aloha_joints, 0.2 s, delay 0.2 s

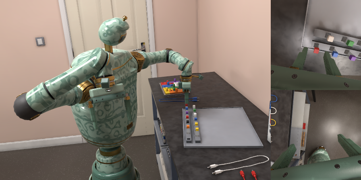R joints 158 83 -116 125 -139 143 -159, 367 -422 301, 23 -20 -95, -62 -78 1, 110. L joints 71 79 -68 133 119 -109 109, 351 331 85, -1 -1 -100, 37 -93 0, 42. Torso joints 307. Base. Camera 887 -1104 702, -49 80 -33, 86 49 -9
[1.247, 1.380, -1.187, 2.313, 2.079, -1.909, 1.906, 0.39, 2.753, 1.446, -2.022, 2.174, -2.432, 2.490, -2.783, 1.00, 0.307, 0.000, 0.000, 0.000]

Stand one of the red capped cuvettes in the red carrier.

[1.219, 1.376, -1.195, 2.302, 2.034, -1.874, 1.882, 0.39, 2.752, 1.446, -2.022, 2.174, -2.432, 2.489, -2.782, 1.00, 0.307, 0.000, 0.000, 0.000]
